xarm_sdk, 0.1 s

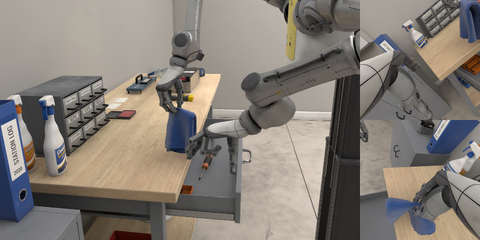R 519 149 344, -19 -7 -98, 70 69 -19, 8, tips 16 36 135, 26 59 136, 7 61 135, -11 44 70. L 360 440 285, 25 -4 -97, -96 13 -26, 104, tips 9 11 133, 26 -112 135, 7 -113 135, -11 -44 71. Camera 282 1288 688, 18 -93 -32, -98 -18 -3
right.set_servo_cartesian([518.8, 148.9, 344.2, -169.2, -4.8, 133.9])
right.set_gripper_position(64)
right.move_thumb(16.1, 36.0, 135.0)
right.move_index(25.6, 59.0, 135.6)
right.move_middle(6.7, 61.0, 135.5)
right.move_ring(-10.7, 43.8, 70.0)
left.set_servo_cartesian([360.3, 440.3, 284.8, -165.2, -0.1, -97.9])
left.set_gripper_position(850)
left.move_thumb(8.7, 10.6, 132.9)
left.move_index(25.7, -112.2, 135.0)
left.move_middle(6.5, -112.7, 135.0)
left.move_ring(-10.7, -43.6, 71.3)

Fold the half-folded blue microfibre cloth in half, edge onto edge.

right.set_servo_cartesian([505.0, 144.7, 343.4, -166.2, -4.3, 125.1])
right.set_gripper_position(0)
right.move_thumb(16.1, 39.7, 134.0)
right.move_index(25.1, 57.4, 134.9)
right.move_middle(6.5, 60.1, 135.5)
right.move_ring(-10.7, 43.8, 70.1)
left.set_servo_cartesian([360.4, 440.2, 284.8, -165.2, -0.1, -97.9])
left.move_thumb(9.1, 10.8, 133.1)
left.move_index(25.7, -112.4, 135.0)
left.move_middle(7.0, -111.9, 135.8)
left.move_ring(-10.7, -43.6, 71.4)
